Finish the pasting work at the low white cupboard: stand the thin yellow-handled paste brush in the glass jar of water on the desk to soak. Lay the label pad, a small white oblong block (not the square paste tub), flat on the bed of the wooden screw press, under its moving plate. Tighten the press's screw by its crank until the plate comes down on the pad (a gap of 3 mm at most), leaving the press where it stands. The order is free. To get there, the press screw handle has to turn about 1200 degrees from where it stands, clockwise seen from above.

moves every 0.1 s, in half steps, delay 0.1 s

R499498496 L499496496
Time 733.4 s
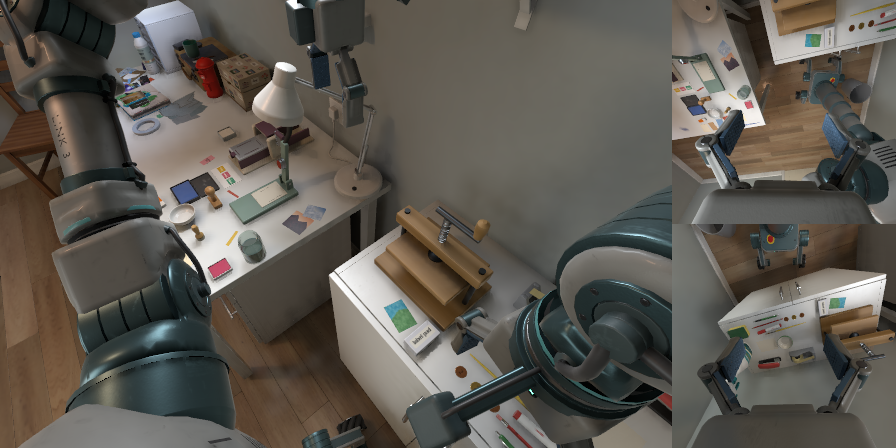C551 R533586266500600499461501592096e565538193 L496563353499600499539500408096e420529350

B499503504
B495511516
B491521531
B487531545
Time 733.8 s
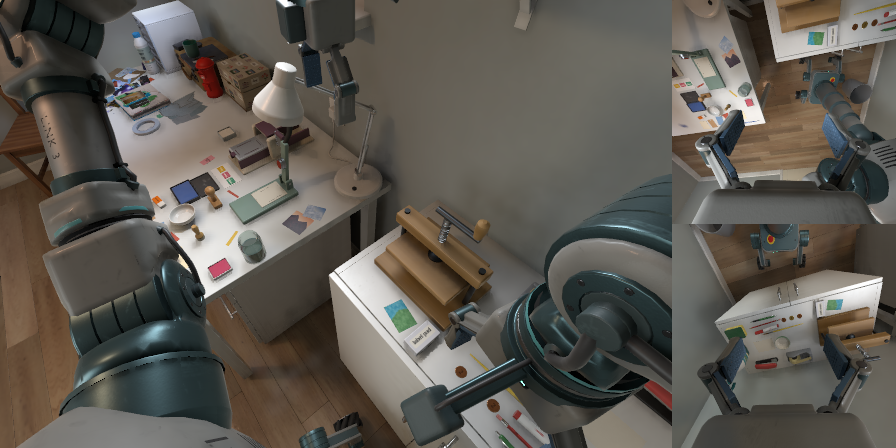C551 R531586269499600500458500591096e564538196 L491562355498600500542500409096e415529351

B483539556
B479545565
B478548570
L492498501 B478547570
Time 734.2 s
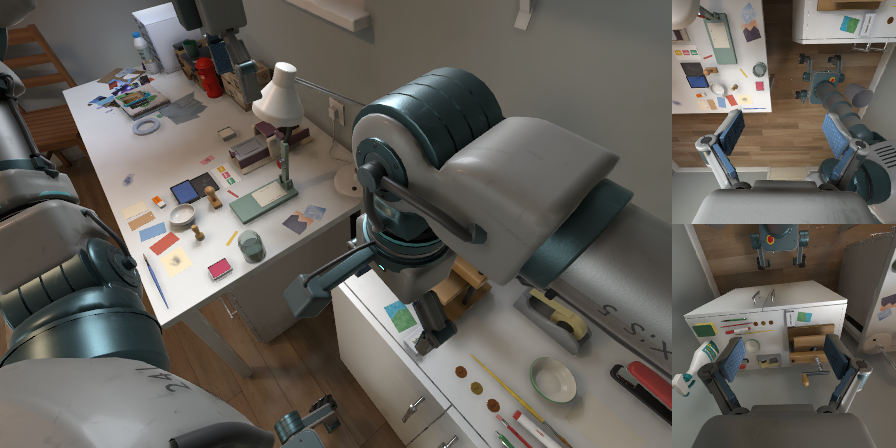C551 R507586294500600499443501582096e554538226 L453563372499600499558500418096e383531354

R499496494 B479543567
B480539560
B484532550
B488524538
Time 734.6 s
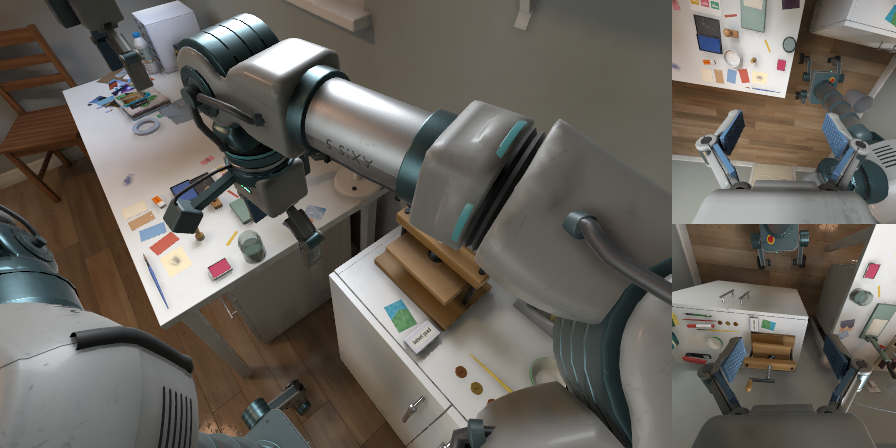C551 R476586316501600499428501569096e537538257 L408563382500600498572499431096e344530349

B494514522
hold
hold
hold
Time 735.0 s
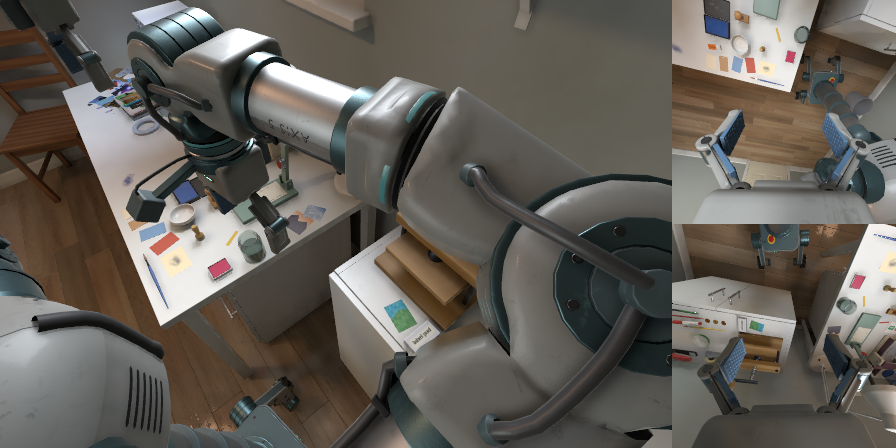C551 R469586319501600499424501565096e531538266 L397563381500600499576499435096e331528344

hold
hold
hold
hold
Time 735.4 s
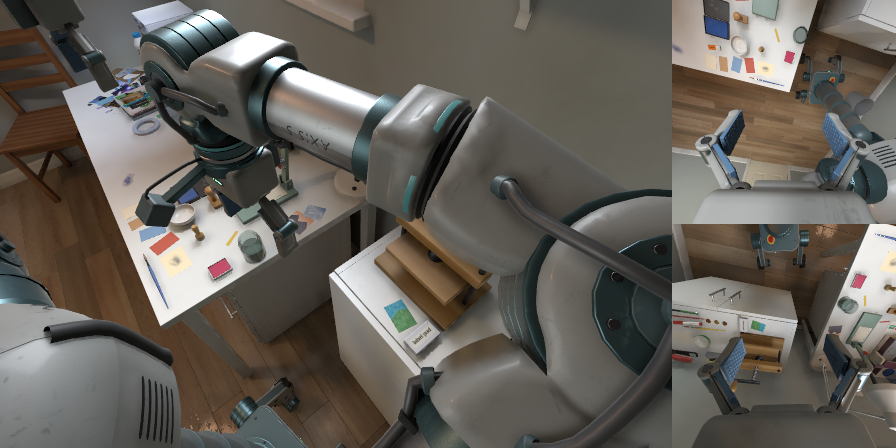C551 R470585318500600499424500565096e531538267 L398562380499600499576500435096e331529344

hold
hold
hold
R503500492501502504484 B500500500
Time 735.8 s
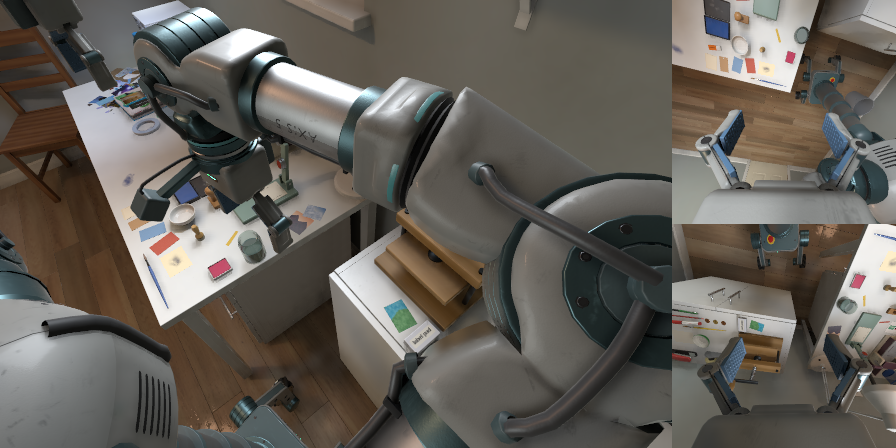C551 R469586319500600499424501565096e529538268 L397563382500600499576499435096e330530345

R505506495501504508500 L501496494
R509512495499508516500
R511518494498512524500
R513524492499514530500
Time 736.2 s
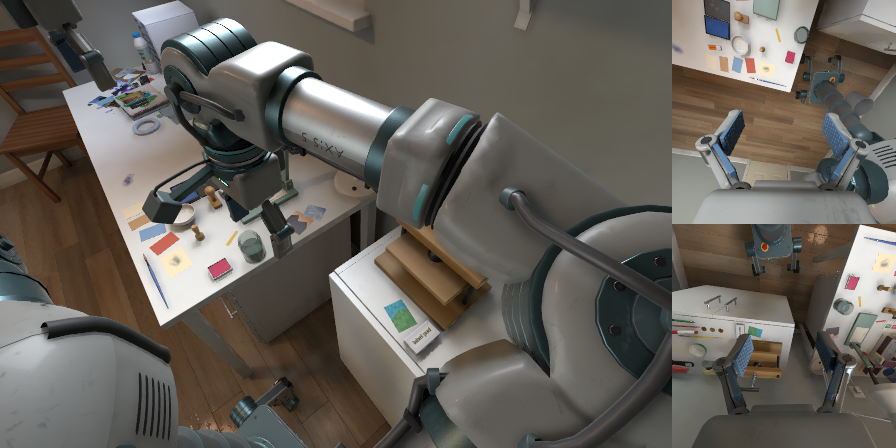C551 R470588319491600499428494569080e533541266 L397563381500600499576499435096e330529345

R516526490498516534500
R516528490500516536500
R515526492500516535500
R515526492498516534500
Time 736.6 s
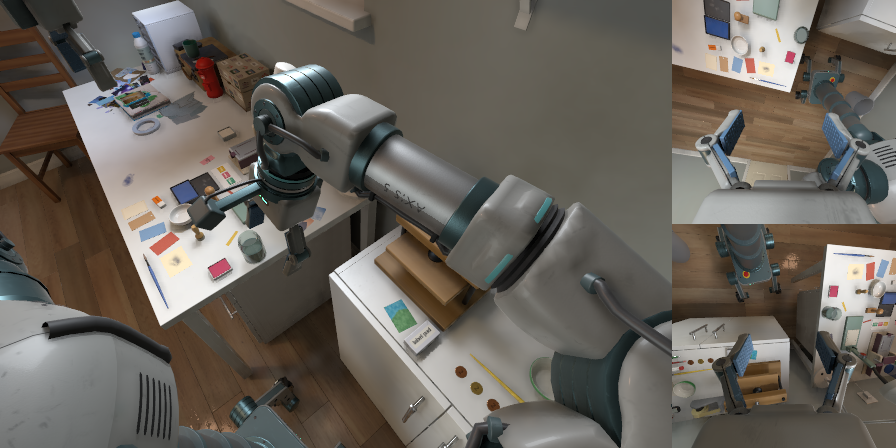C551 R474595318466594501440478577080e543553259 L397563381500600499576499435096e330530345

R515526492498518534500
R515526492499520532500
R517526493497520532500e524550453
R517526493497522532500
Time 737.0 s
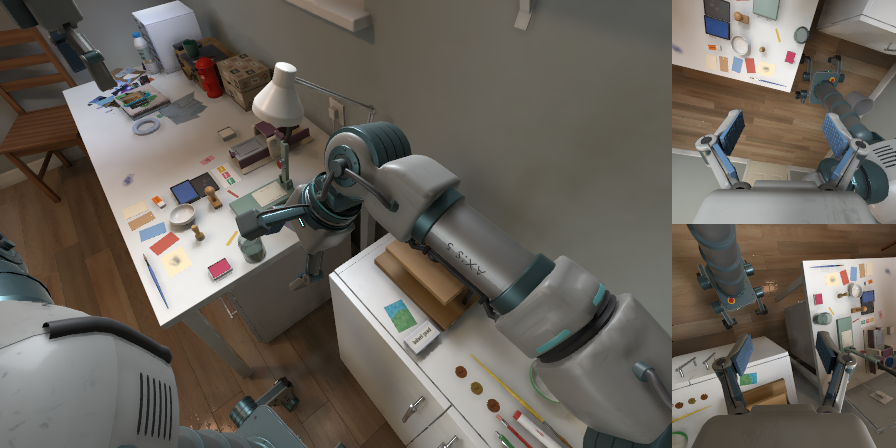C551 R477601317445583507459466584080e550566249 L397563381500600499576499435096e330530345

R515526492495524530500
R515524492495524530500
R517524493497524530500
R517524493497524528500
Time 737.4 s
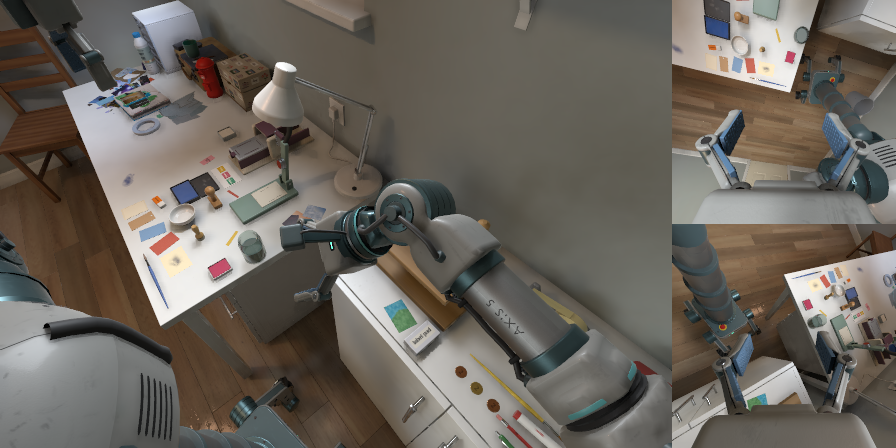C551 R481607316429569515483462591080e554577238 L397563381500600499576499435096e330530345

R517524493495524528500
R517524495495526528500
R517526495495528528500
R517526495494528525500
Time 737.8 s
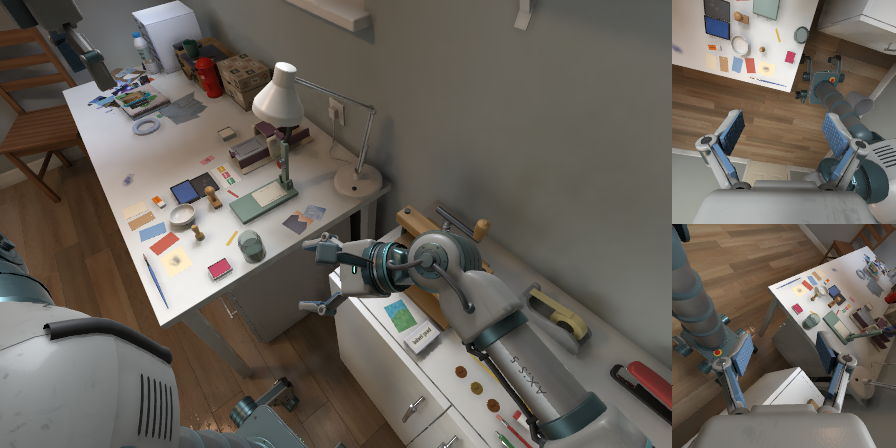C551 R484613315420553528509464593080e555586226 L397563381500600499576499435096e330530345

R517524495494528525500
R517524495494530523500
R519524493494530523500
R519524493494530523500
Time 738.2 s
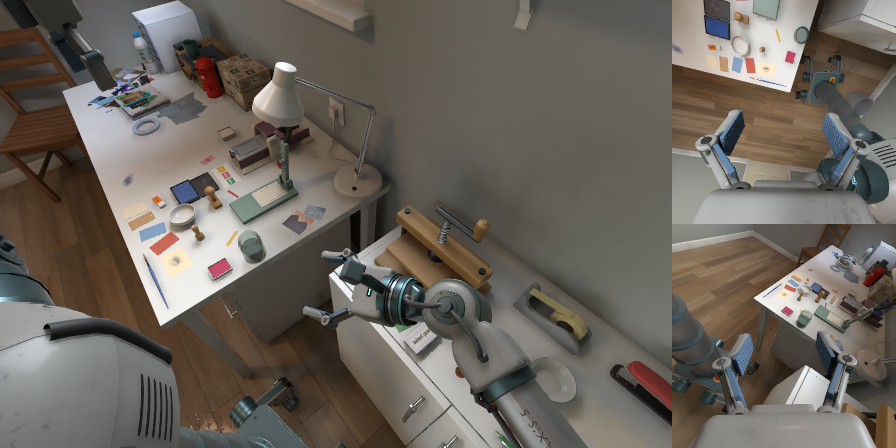C551 R488619314420540544535472590080e555593215 L397563381500600499576499435096e330530345

R519526495494530521500e490516460
R517526495494530521500e490512462
R517524495494530521500
R519524495493532519500
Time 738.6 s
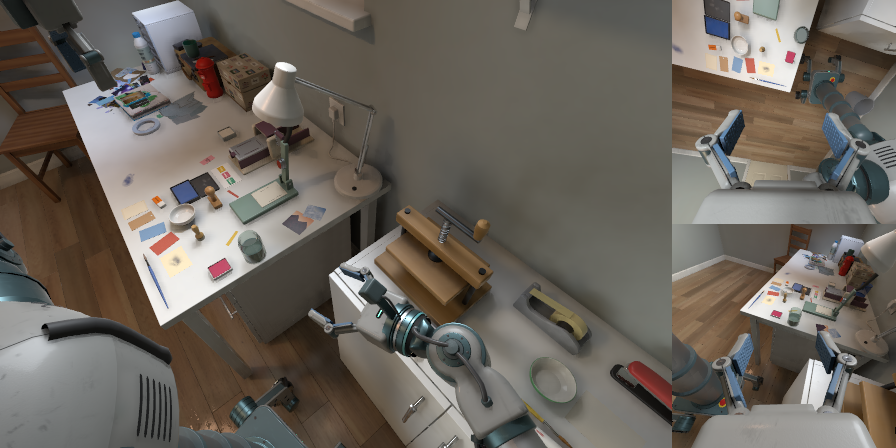C551 R492626314426530560558484580080e552596206 L397563381500600499576500435096e330530345

R519526495493532519500
R519526493493534517500
R521526493493536515500
R519526495492534515500
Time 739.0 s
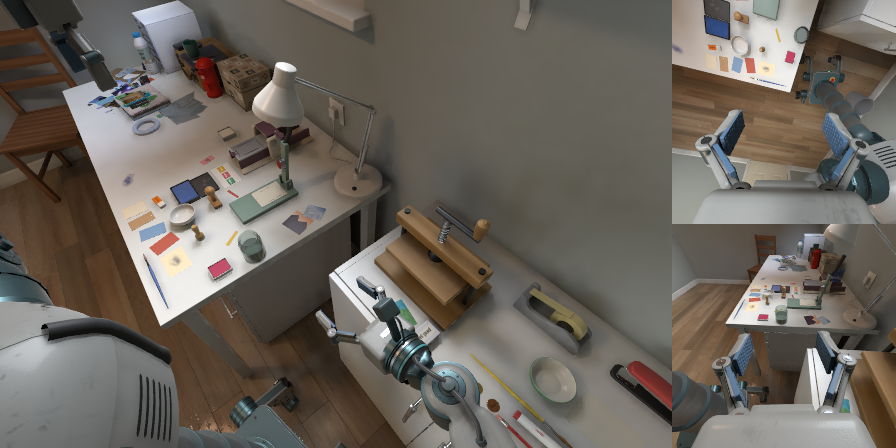C551 R496632313439524576577497563080e550599198 L397563381500600499576500435096e330530345

R519528495492534515500
R519526495493534515500
R521526493492536513500
R519526493492536511500
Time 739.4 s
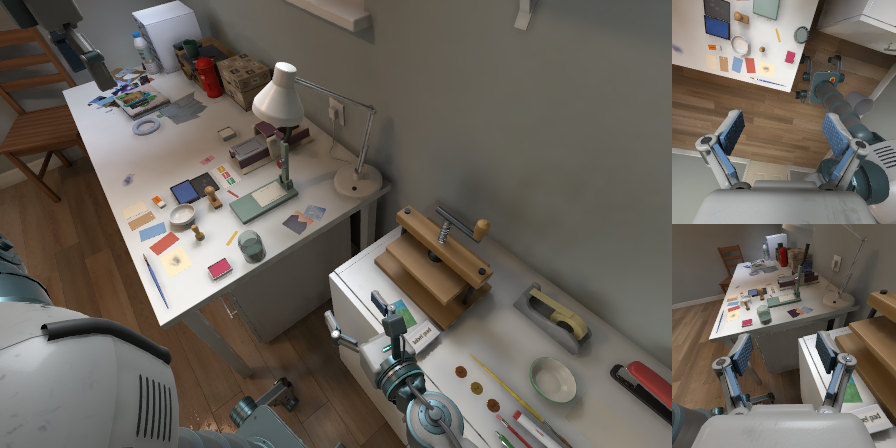C551 R501638312458523588591510541080e547602192 L397563381500600499576500435096e330530345

R521528493492536511500
R519528493492536509500
R521528493493536507500
R521528493491536505500
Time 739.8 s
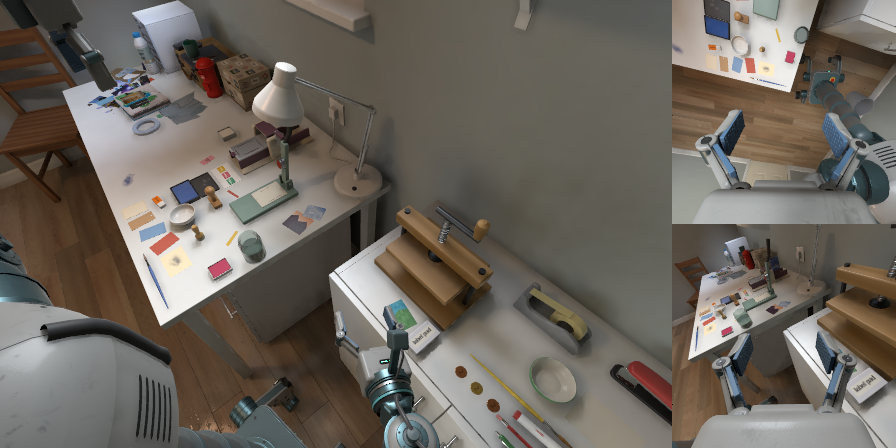C551 R505645311481527594597518514080e545606189 L397563381500600499576500435096e330530345

R521530493491538505500
R519530493491538503500
R521528493491538503500
R522528491489538502500
